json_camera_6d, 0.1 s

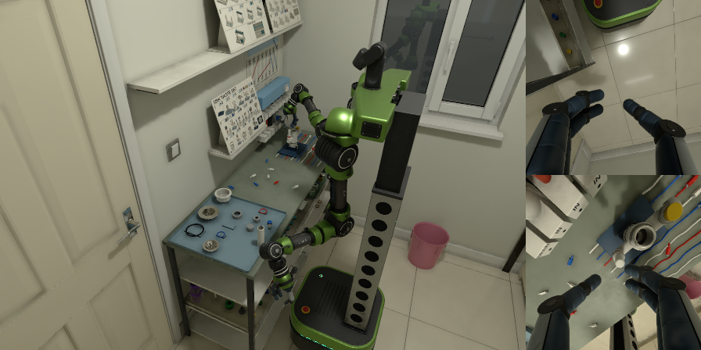R 167 -317 2233, -1 81 58, 91 -23 34, 33, tips 0 -26 145, 12 24 147, -12 24 147. L 80 509 1422, 0 83 55, 68 40 -61, 26, tips 0 22 146, 12 -21 146, -12 -21 146. Base. Camera 1980, 0 -83 -56
{"right": {"position": [0.167, -0.317, 2.233], "rotation": [-0.409, -0.535, 0.739, 0.912, -0.228, 0.340], "gripper": 0.033, "thumb": [0.000, -0.026, 0.145], "index": [0.012, 0.024, 0.147], "middle": [-0.012, 0.024, 0.147]}, "left": {"position": [0.080, 0.509, 1.422], "rotation": [0.732, -0.378, 0.567, 0.682, 0.405, -0.610], "gripper": 0.026, "thumb": [0.000, 0.022, 0.146], "index": [0.012, -0.021, 0.146], "middle": [-0.012, -0.021, 0.146]}, "base": [0.000, 0.000, 0.000]}

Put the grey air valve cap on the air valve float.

{"right": {"position": [0.146, -0.268, 2.183], "rotation": [-0.475, -0.655, 0.588, 0.872, -0.260, 0.416], "gripper": 0.047, "thumb": [0.000, -0.032, 0.145], "index": [0.012, 0.032, 0.147], "middle": [-0.012, 0.031, 0.147]}, "left": {"position": [0.080, 0.509, 1.422], "rotation": [0.732, -0.379, 0.567, 0.682, 0.405, -0.609], "gripper": 0.026, "thumb": [0.000, 0.022, 0.146], "index": [0.012, -0.021, 0.146], "middle": [-0.012, -0.021, 0.146]}, "base": [0.000, 0.000, 0.000]}
